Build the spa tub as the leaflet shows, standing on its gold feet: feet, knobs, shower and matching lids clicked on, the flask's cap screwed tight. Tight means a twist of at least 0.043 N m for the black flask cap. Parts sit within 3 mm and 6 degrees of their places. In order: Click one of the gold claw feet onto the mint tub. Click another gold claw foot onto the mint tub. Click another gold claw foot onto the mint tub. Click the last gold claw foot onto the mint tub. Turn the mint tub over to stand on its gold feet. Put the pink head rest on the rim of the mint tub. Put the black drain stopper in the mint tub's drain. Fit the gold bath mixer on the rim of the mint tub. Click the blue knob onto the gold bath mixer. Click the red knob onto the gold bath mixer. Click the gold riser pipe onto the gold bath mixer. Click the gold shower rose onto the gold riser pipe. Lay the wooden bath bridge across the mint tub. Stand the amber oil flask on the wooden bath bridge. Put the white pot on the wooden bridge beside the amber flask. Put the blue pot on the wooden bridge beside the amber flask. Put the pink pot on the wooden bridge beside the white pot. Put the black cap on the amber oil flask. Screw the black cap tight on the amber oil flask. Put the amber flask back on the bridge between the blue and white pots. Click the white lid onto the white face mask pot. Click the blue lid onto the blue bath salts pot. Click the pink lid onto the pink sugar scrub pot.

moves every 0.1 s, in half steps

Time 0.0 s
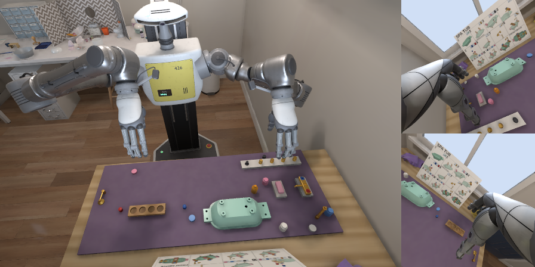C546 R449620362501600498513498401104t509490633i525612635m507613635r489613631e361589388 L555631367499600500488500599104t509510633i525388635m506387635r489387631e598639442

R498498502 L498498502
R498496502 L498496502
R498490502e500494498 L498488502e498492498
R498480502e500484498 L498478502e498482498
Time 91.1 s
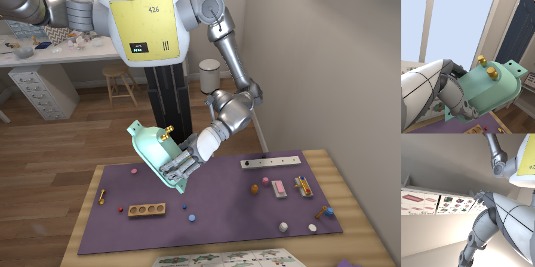C546 R461488374568427497558551563104t506461615i525643612m507643612r489643608e326523389 L473616339413550495511530595084t510499634i525400635m506399635r489400631e547639441

R525534434546502504500e523558460 Lt499476500
R528546422558502505500e525572458 Lt499476500
R531558414568500505500e532586456 Lt499476500
R532572406576500506500e533602459 Lt499476500
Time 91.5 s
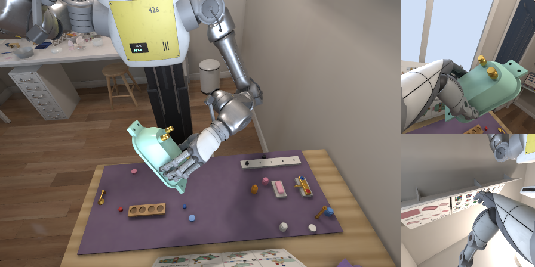C546 R466497357570435472557529577104t506461615i525643612m507643612r488643608e332538380 L473616339413550495511530595084t510499634i525400635m506399635r489400631e547639441

R528590404586498505500e535620463 Lt499476500
R524608406594494501500e538638475 Lt499476500
R519624413602490500500e545652486 Lt499476500
R516638423609484497500e544658502 Lt499476500
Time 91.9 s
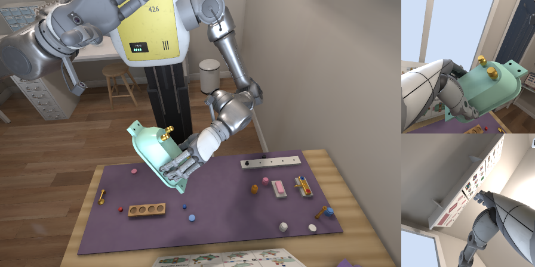C546 R473524332574473439553469579104t506461615i525643612m507643612r489643608e340566375 L473616339413550495511530595084t510499634i525400635m506399635r489400631e547639441

R509650437613482491500e547666518 Lt499476500
R504654454615478487500e549668538 Lt499476500
R496656476616472481500e552668558 Lt499476500
R489650489614472475500e554660575 Lt499476500
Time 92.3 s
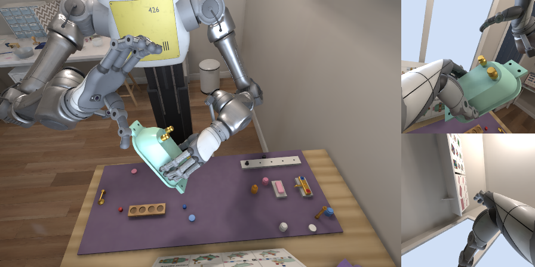C546 R475560322585516450536413533104t506461615i525643612m507643612r489643608e350601382 L473616339413550495511530595084t510499634i525400635m506399635r489400631e547639441

R481644507611470469500e557652591 Lt499476500
R472632518605468464500e558636603 Lt499476500
R466618525598468460500e561618611 Lt499476500
R457608533590470455500e563602615 Lt499476500
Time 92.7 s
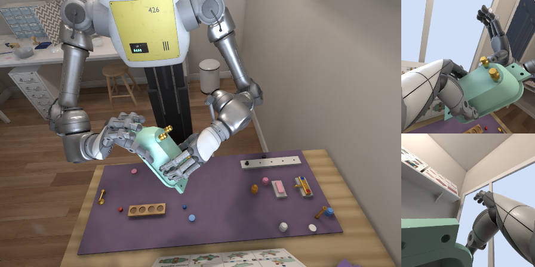C546 R471586326597520483514405471104t506462616i525643612m507643612r489643608e362631404 L473616339413550495511530595083t510500634i525402636m506400635r489400631e547639441

R455600541582472450500e561588617 Lt499473500i500504501r500503500
R458590547574476448500t500497498e565576618 Lt502470501i500500501r500502500
R462580547567482445500e575564618 Lt502473502i500499500m500498500
R464566543555488444500e583554613 Lt502477502i500497500m500497500r500501500
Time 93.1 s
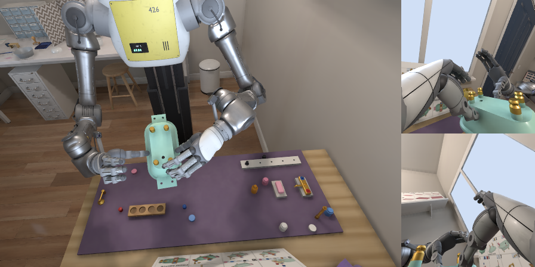C546 R458606336598485510499439420104t506461614i525643612m507643612r489643608e370645427 L474616339414550496514530594068t512491634i524409637m506405635r489405632e549637440

R455554535544494449500e572540598 Lt500489499i500503499m500503500r500501500
R453544530535494461500t500499500e552524576 Lt500490499i500507499m500507500r500502500
R462534525524494470500t500500499 Lt500501500i500497499m500502500
R470524518516496477500t500500499 Lt500502500i500496500m501502500r500505500
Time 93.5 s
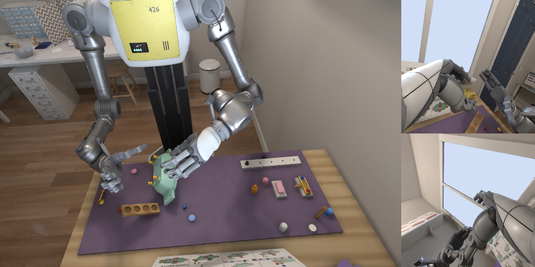C546 R448614343589454506489466407104t506461615i525643612m507643612r489643608e382651445 L473616339413549495511530595054t514480634i525412636m506408635r489406632e547639441

R481514511509498487500 Lt500500501i500499500m501504500
R492504505t500499499 Lt500497500i500504500m500505500r500505500
R498500504500500498500 Lt501497500m500505500r500505500
R500498502 Lt501496500i500505500m500505500r500505500
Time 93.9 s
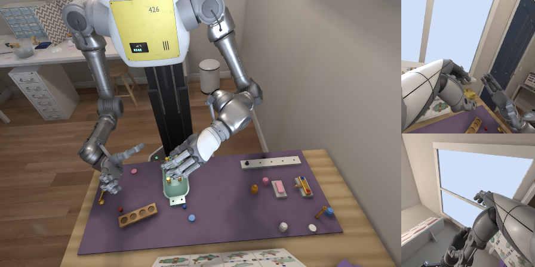C546 R445616344586449504487471405104t506461615i525643612m507643612r489643608e383652448 L473616339413549495511530595053t513480634i525411636m506412635r489412632e547639441

Li500505500m500505500r500505500
Li500505500m500505500r500505500
Lt501497500i500505500m500505500r500505500
R498498502 Lt501496500i500505500m500505500r500505500
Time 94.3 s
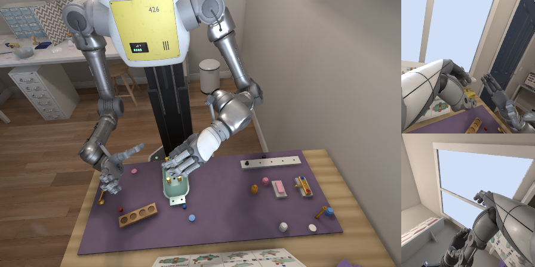C546 R445616344586448504487471405104t506461615i525643612m507643612r489643608e383652448 L473616339413549495511530595043t514477634i525417636m507419635r489419632e547639441

Li500506500m500505500r500506500
R498498502 Lt501496500i500506500m500505500r500506500
Lt501496500i500506500m500505500r500506500
Lt501496500i500506500m500505500r500506500
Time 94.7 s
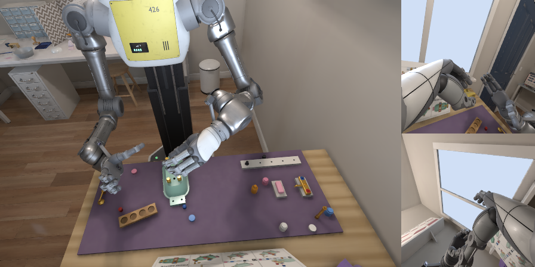C546 R445616344586448504487471405104t506461615i525643612m507643612r489643608e383652448 L473616339413549495511530595031t515472634i525424636m507425635r489426632e547639441

Lt501496500i500506500m500505500r500506500
Lt501496500i500506500m500505500r500506500
Lt501496500i500506500m500505500r500506500
Rt500503502i500497503m500496503r500497504 Lt501496500i500506500m500505500r500506500
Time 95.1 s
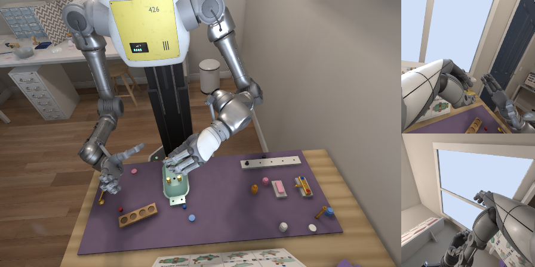C546 R445616343586448504487471405104t506461615i525643612m507643612r489643608e383652448 L473616339413549495511530595021t515468634i525431636m507431635r489433632e547639441

R500496502t501507505i500493507m500493507r500494507 Lt501495500i500506500m500505500r500506500
R504496502t501508508i500490509m500490509r500491509 Lt501495500i500506500m500505500r500506500
R506494502t501511509i500489509m500489509r500489509 Lt501495500i500506500m500505500r500506500
R508494503t501509507i500492507m500495505r500494505 Lt501495500i500506500m500506500r500506500
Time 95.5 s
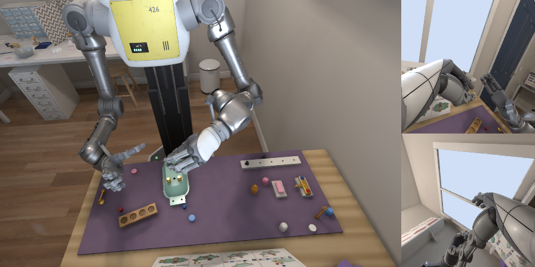C546 R446615344586448504487471405104t506470623i525633621m507633622r489634617e383652448 L473616339413549495511530595007t517462634i525439636m507438636r489441632e547639441

R508492503t499507504i500496502m500498501r500494505 Lt501495500i500506500m500506500
R508492503t500496498i500501500m500500501r500499501 Lt501495500m500506500
R508494503t500498499i500498502m500496503r500496503 Lt501495500i500503499
R508494503t500500499i500497503 Lt501494498i499505498m500502499
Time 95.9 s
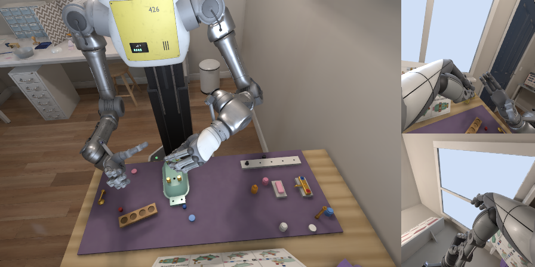C546 R448614344586449504487471405104t507472625i525630624m507630625r489629621e384652448 L473616339413549495511530595000t517456635i525444636m507445636r489445632e547639441

R506494502t500503501 Lt501488496i498508497m500504498
R504496502t499506502i500494502m500497501 Lt502483493i498510496m500505497
R502496502t500500499i500499500m500499500 Lt502479491i497512494m499506497
R502496502t500500499i500501500 Lt502481492
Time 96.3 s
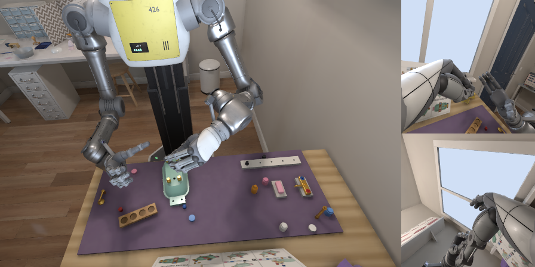C546 R449614344586448504487471405104t507478627i525623627m507625627r489627623e385652447 L473616339413549495511530595000t518453634i525445636m507446635r489445632e547639441

Rt500498499m500501500 Lt502481492
Lt502482492
Lt502482492
Lt502482492
Lt502482492
Lt502482492
L498496504500502498500t501487495i499510497m501500500r500496501
R498494502498498504500 L498494504498504496500t496512503i502486503m501478505r499479504
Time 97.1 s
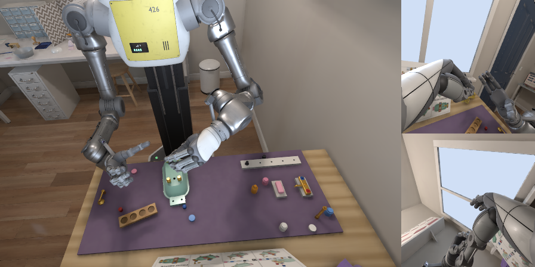C546 R449614344586448504487471405104t507477626i525626627m507627627r489627623e385652447 L473616339413550495512530595000t518452633i525443636m506447634r489444632e547638441

R496490502493496509500 L498492504496506494500t492542504i504459503m501452504r499455503
R494488502489494513500 L496488506493510489500t492551501i501453500m501450501r500452499
R488492501486494519500e445490465 L493488511491516485500t493545497i499462497m499468498
R482496501484492525500e425484458 L490494519491520481500i497480495m499482496r501486497
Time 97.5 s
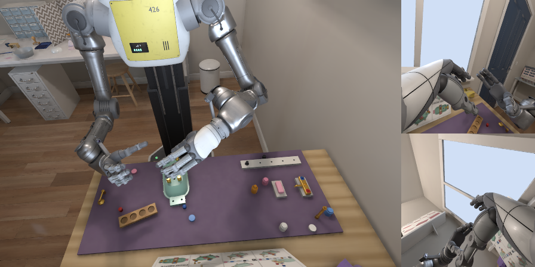C546 R449613344590458511494463407104t507477626i525626627m507627627r489627623e377651443 L472615340417556499521533592087t510500636i527397637m507396638r489394633e551635437

R476502502482490527500e429480458 L488502525490522479500r500493498
R472510502480490528500e449482464 L485508531488524477500i499496499
R472514502480490530500e457482466 L485516535488524477500
R472518502480490530500e455478466 L485524535488524477500t500501500
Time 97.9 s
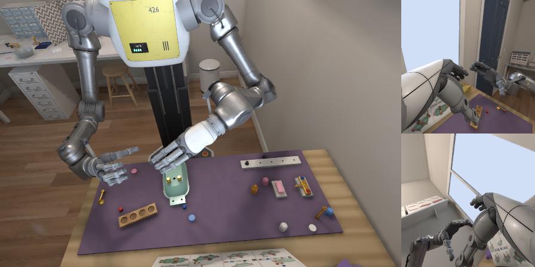C546 R444616344595477521507452412104t507477626i525626627m507627627r489627623e365647435 L470617346427568506539535585104t509510633i525387635m506387635r489388632e558629434

R470520504480490530500 L485532535488526477500
R470524504480488530500 L485536533488526477500
R470526504480488530500 L485540531488524477500
R472526504480490530500 L485546531488524477500
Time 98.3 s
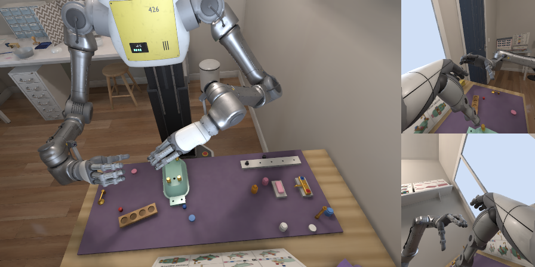C546 R438622345595503530526443422104t507477626i525626627m507627627r489627623e355642429 L468625353441580511560534573104t509510633i525388635m506387635r489387632e561625432

R472526504480490530500 L485550531488524477500
R472528504480490530500 L488552529488524477500
R472530504480490530500 L488556525488524475500
R474528504480488530500 L488558523488524475500e491500483
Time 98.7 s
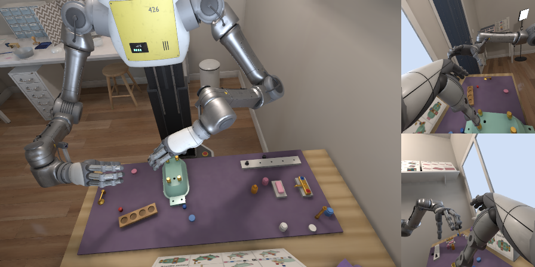C546 R431632346588531535547440435104t507477626i525626627m507626627r489627623e347636424 L465638359461591512579526555104t509510633i525388635m506387635r489387632e561624429

R472530504480488530500 L490560521488524477500e487502485
R472530504480490530500 L490562519488524477500
R473530506480490530500 L491566517488526477500
R475530506480488530500 L493568515488524477500
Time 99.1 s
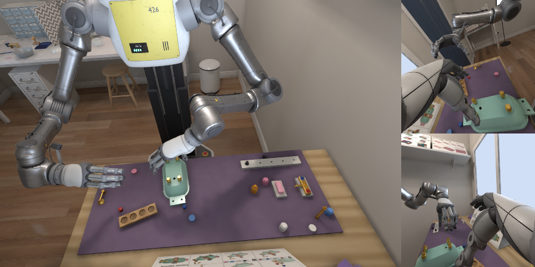C546 R425639346578552535563443446104t507477626i525626627m507626627r489627623e340631421 L464651363477597510590517540104t509510633i525388635m506387635r489387632e559624426

R477530506480488530500 L493566511488522477500
R477530506479490532500 L493562507488522479500
R477532506479490532500 L495554508489518483500
R477532506478490530500 L498542506493514487500
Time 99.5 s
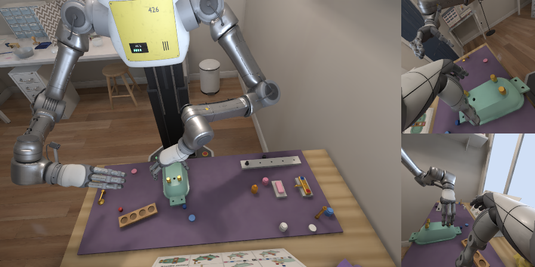C546 R417649347557576530580454462104t507477626i525626627m507627627r489627623e336627419 L463667365496600503598503521104t509510633i525388635m506387635r489387632e556625424

R477532508480490530500 L500530504495510492500
R479530508480490530500 L500520502496504496500
R481530507480490530500 L500514504
R483530507480488530500 L502506502
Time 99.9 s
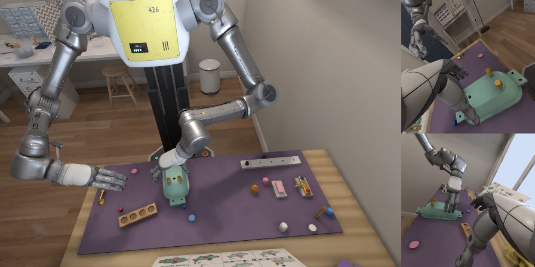C546 R411657347537591521592469474104t507477626i525626627m507627627r489627623e332623418 L462672365500600501599500517104t509510633i525388635m506387635r489387632e554626423

R483530507480488530500 L502502502500500500500
R485528507480490530500
R489524507480490528500
R493518507482492525500
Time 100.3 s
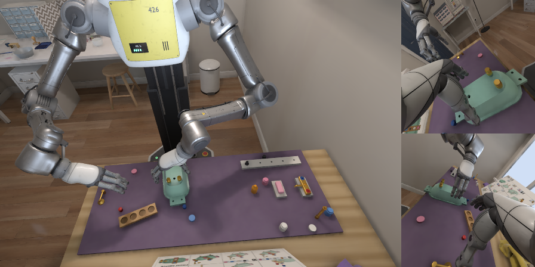C546 R406664348514599509598487486104t507477626i525626627m507626627r489627623e330621418 L462673365500600501599500517104t509510633i525388635m506387635r489387632e554626423

R496512506486494521500
R500506504491496515500
R502502502493496507500
hold
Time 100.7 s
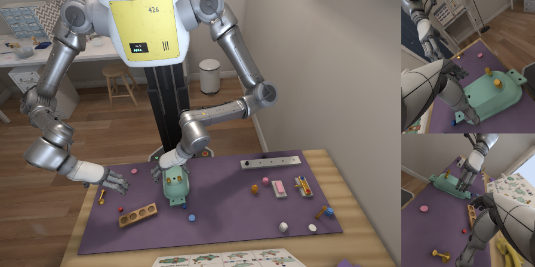C546 R405666348503600501599497490104t507477626i525626627m507626627r489627623e329621417 L462673365500600501599500517104t509510633i525388635m506387635r489387632e554626423

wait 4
R502498502
hold
R502498502500500502500
hold
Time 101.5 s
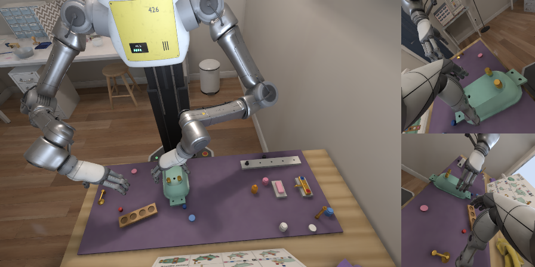C546 R405666348502600501600498490104t507477626i525626627m507626627r489627623e330621417 L462673365500600501599500517104t509510633i525388635m506387635r489387632e554626423

hold
L504516502
L506536500
L504542500
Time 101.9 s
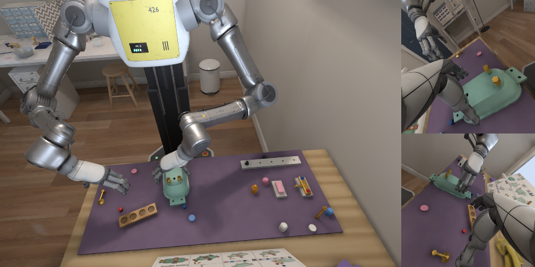C546 R405666348502600501600498490104t507477626i525626627m507626627r489627623e330621417 L463677365500600501599500517104t509510633i525388635m506387635r489387632e554627424

L502536502
L500526504
L500516502
L502508502
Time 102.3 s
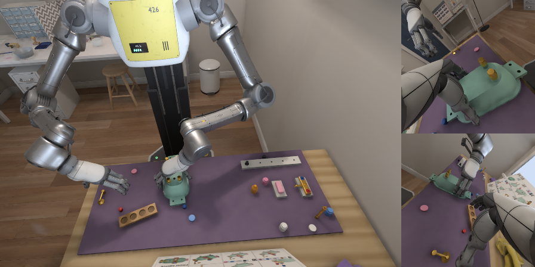C546 R405666348502600501600498490104t507477626i525626627m507626627r489627623e330621417 L463683365500600501599500517104t509510633i525388635m506387635r489387632e553628426

L502504502
hold
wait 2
Lt500497501i500503501m500504500r500503500
Lt501495501i500505501m500506501r500505500
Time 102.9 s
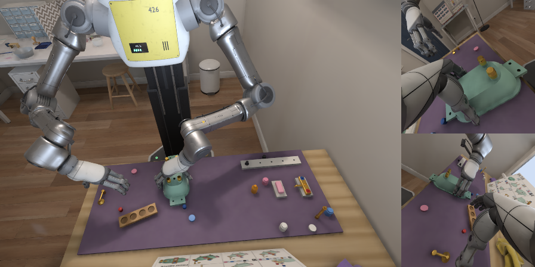C546 R405666348502600501600498490104t507477626i525626627m507626627r489627623e330621417 L463684365500600501599500517104t509510633i525388635m506388635r489388632e553629426

Lm500506500
Lt501497500i500503500m500505500r500504500
Lt501497500i500503500m500504500r500504500
Lt501496500m500505500r500505500
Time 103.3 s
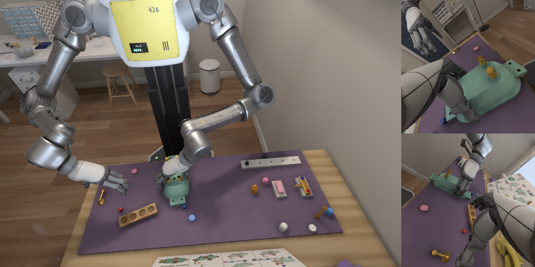C546 R405666348502600501600498490104t507477626i525626627m507626627r489627623e330621417 L463684365500600501599500517093t510504634i525394636m506395635r489394631e553629426

Lt501496500i500503500m500505500r500505500
Lt501496500m500505500r500505500
Lt501496500i500502499m501500500r500505500
Lt500501500i500502499m500499500r500505500
